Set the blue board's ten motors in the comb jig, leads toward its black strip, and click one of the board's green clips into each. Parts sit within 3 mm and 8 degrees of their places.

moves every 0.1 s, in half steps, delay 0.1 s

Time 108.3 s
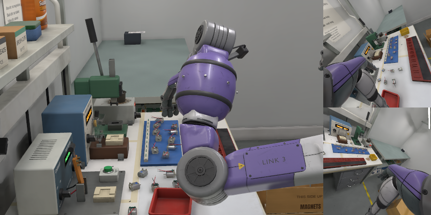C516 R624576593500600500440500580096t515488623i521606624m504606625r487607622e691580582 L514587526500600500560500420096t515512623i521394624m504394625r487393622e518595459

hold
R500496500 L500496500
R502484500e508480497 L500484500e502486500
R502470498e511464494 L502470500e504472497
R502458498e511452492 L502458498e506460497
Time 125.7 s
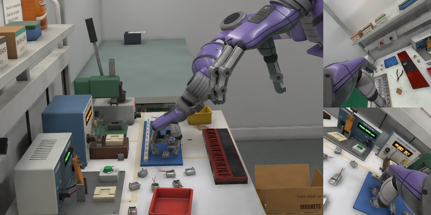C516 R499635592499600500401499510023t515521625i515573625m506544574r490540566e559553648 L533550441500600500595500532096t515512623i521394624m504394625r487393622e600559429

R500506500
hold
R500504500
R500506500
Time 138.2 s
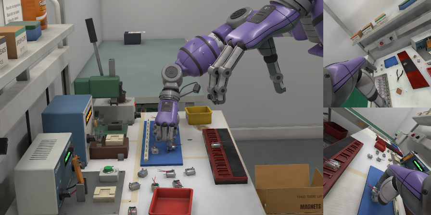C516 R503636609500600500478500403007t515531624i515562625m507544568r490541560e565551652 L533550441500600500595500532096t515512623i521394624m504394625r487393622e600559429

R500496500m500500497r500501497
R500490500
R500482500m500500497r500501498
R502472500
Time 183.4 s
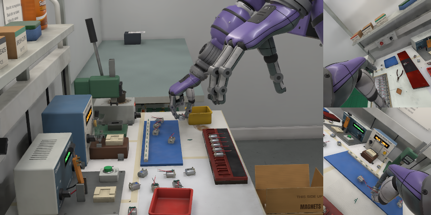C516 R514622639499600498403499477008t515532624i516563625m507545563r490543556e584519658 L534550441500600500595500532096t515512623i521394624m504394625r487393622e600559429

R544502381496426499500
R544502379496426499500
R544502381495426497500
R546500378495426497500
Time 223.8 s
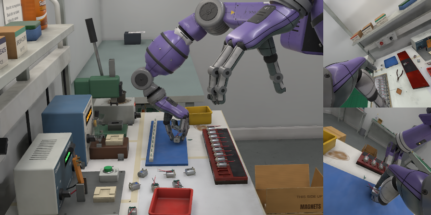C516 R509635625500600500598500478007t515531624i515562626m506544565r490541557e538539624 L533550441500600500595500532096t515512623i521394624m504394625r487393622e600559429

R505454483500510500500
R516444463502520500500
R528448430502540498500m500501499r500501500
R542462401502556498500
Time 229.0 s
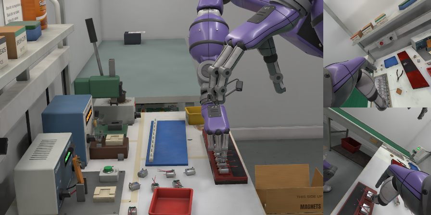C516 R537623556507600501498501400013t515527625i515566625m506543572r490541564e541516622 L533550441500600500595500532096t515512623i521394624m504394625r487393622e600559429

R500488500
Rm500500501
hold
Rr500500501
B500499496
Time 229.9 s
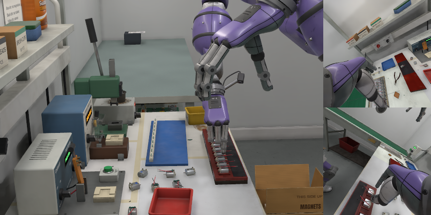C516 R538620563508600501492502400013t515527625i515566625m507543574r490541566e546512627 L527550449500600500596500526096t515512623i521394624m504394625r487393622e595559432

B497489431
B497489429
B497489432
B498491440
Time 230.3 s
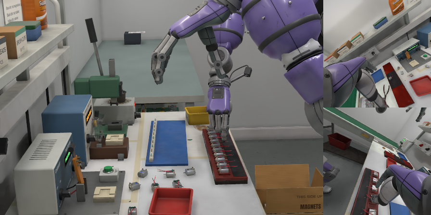C516 R544620589508600499471501404013t515527625i515566625m507543574r490541566e567513652 L509550481500600500600500505096t515512623i521394624m504394625r487393622e569559451

B499493452
B499496469
B499498487
hold
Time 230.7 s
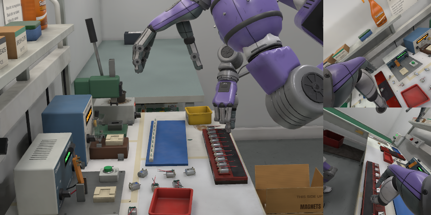C516 R548620601508600498461501408013t515527625i515566625m507543574r490541566e577513660 L502550496500600500600500495096t515512623i521394624m504394625r487393622e560559460

hold
hold
hold
hold
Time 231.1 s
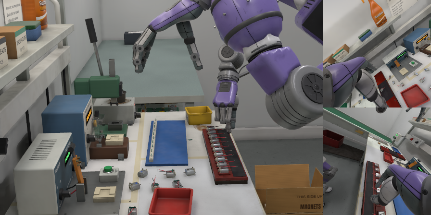C516 R548620601508600498462501408013t515527625i515566625m507543574r490541566e577512660 L503550496500600500600500495096t515512623i521394624m504394625r487393622e560559460

hold
Rt499496500i499506501
Rt499484502i499519502
Rt500471501i500527501
Rt501470498i501531497
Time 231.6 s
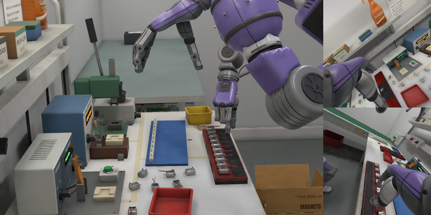C516 R548620601508600498462501408030t514517626i514580627m506543574r490541566e577512660 L503550496500600500600500495096t515512623i521394624m504394625r487393622e560559460

Rt501477496
hold
Ri500503499
hold
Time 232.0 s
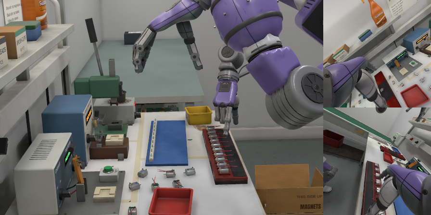C516 R548620601508600498462501408071t516489623i515605624m506543574r490541566e577512660 L503550496500600500600500495096t515512623i521394624m504394625r487393622e560559460

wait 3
Re506508509
hold
Re511514514
Re511514514
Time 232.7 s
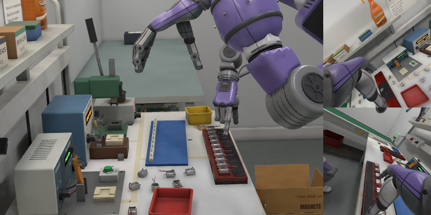C516 R548620601508600498462501408072t515488623i515606624m506543574r490541566e578514662 L503550496500600500600500495096t515512623i521394624m504394625r487393622e560559460

Re513516516
Re513516516
Re513520516
Re518524521
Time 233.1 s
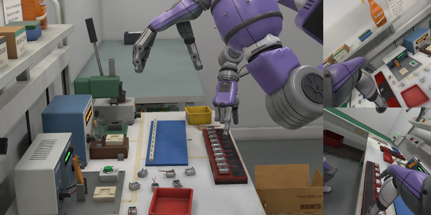C516 R548620601508600498462501408072t515488623i515606624m506543574r490541566e581518665 L503550496500600500600500495096t515512623i521394624m504394625r487393622e560559460

Re523532526
R500500500e528540530
Re530550529
Re531552529
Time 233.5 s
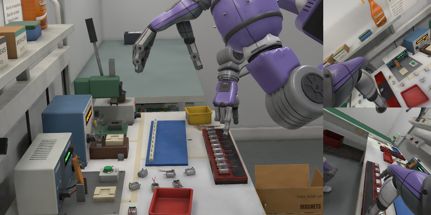C516 R548620601508600498462501408072t515488623i515606624m506543574r490541566e586526671 L503550496500600500600500495096t515512623i521394624m504394625r487393622e560559460

R500500500e531558527
Re532558523 Le500502500
Re532556519
Re529552515
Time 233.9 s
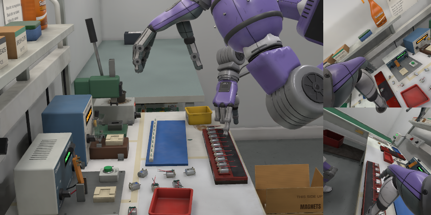C516 R548620601508600499461502408072t515488623i515606624m506543574r490541566e591534675 L503550496500600500600500495096t515512623i521394624m504394625r487393622e560559460

Re524548510
Re519540507
Re513526504
hold
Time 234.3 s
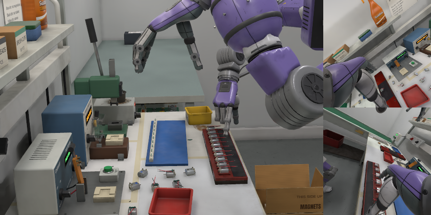C516 R548620601508600499461502408072t515488623i515606624m506543574r490541566e596544677 L503550496500600500600500495096t515512623i521394624m504394625r487393622e560559460

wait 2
R500500500
R500500502
R499498504
R497496505498502500500
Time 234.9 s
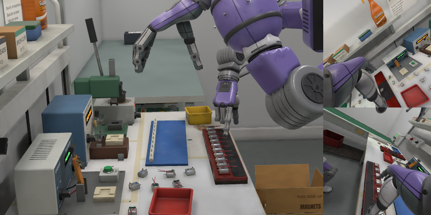C516 R548620601507600498462501408072t515488623i515606624m506543574r490541566e597545677 L503550496500600500600500495096t515512623i521394624m504394625r487393622e560559460

R493496507
R494494511496504501500e507488503
R492492514496504501500e507484503
R490490514494506501500e509482505
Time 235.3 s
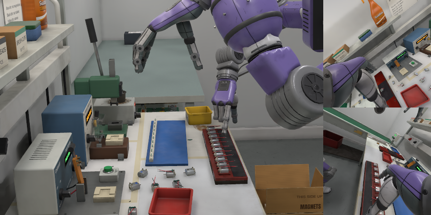C516 R547619603507600496460499409072t515488623i515606624m506543574r490541566e598544678 L503550496500600500600500495096t515512623i521394624m504394625r487393622e560559460

R487490517494506501500e509482505
R485488521494508503500e513486504
R482484523492510503500e515482505
R481484528490512504500e517482505
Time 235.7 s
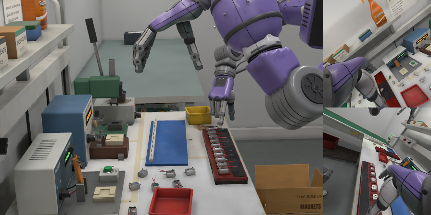C516 R545617606506600493456496410072t515488623i515606624m506543574r490541566e600541679 L503550496500600500600500495096t515512623i521394624m504394625r487393622e560559460

R477482530491514506500e519488505
R473480533491516508500e521486506
R472478535489518508500e523486506 Le502500498
R466476540490522510500e525486506 Le500498498
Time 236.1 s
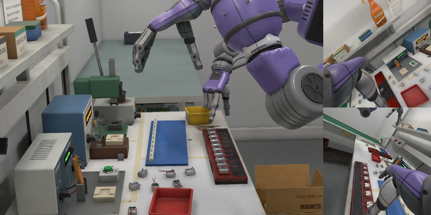C516 R539612612500599485447487416072t515488623i515606624m506543574r490541566e605537680 L503550496500600500600500495096t515512623i521394624m504394625r487393622e560559460

R465476543488524512500e529494505
R464474547488524512500e529494505 Le503496495
R463474553488528512500e529494505 Le498502502
R461476556488530514500e531500503
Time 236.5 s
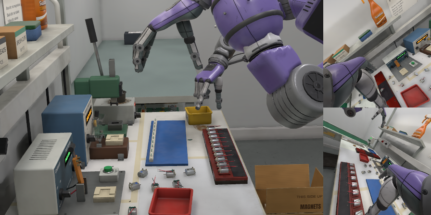C516 R532608620490597478436477426072t515488623i515606624m506543574r490541566e610536681 L503550496500600500600500495096t515512623i521394624m504394625r487393622e560558460

R460476560487532517500e529504505 Le500500500
R460480562489532516500e527510501
R462482563488532514500e525514504 Le501500496
R463484567488534514500e523514502 Le496502503
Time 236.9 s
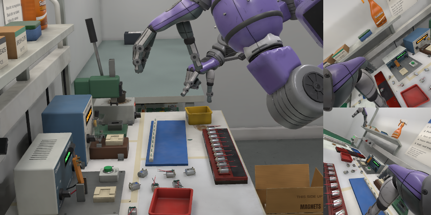C516 R523603631475593473425463445072t515488623i515606624m506543574r490541566e616537682 L503550496500600500600500495096t515512623i521394624m504394625r487393622e560559460

R465490567490536512500e519518505
R467496567492536510500e515522503
R473504564491534508500e510524500
R474510561491534506500e508526501
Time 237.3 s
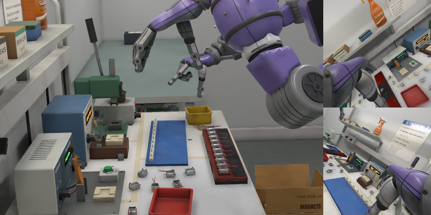C516 R515600645460588474418453468072t516488623i515606624m506543574r490541566e620541682 L503550496500600500600500495096t515512623i521394624m504394625r487393622e560559460

R475516557492534503500e506528499
R476520551492532499500
R477524545493528497500e496530499 Le500498502
R478528538493526495500e487524498
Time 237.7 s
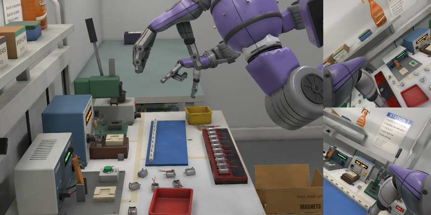C516 R510603657453586479414450490072t515488623i515606624m506543574r490541566e621546682 L503550496500600500600500495096t515512623i521394624m504394625r487393622e559560460

R477538530494524491500e479528496
R476562525493524485500
R473546521495522485500
R482536511497516484500
